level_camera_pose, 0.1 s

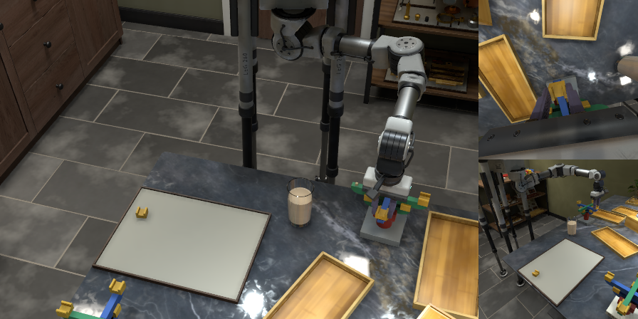R 318 1193 1086, 0 100 0, -92 0 39, 30. Base. Camera 1358, -3 68 74, 100 4 0
R580798522500600500408500539030 B500500500

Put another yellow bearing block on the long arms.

R579798522500600500408500539044
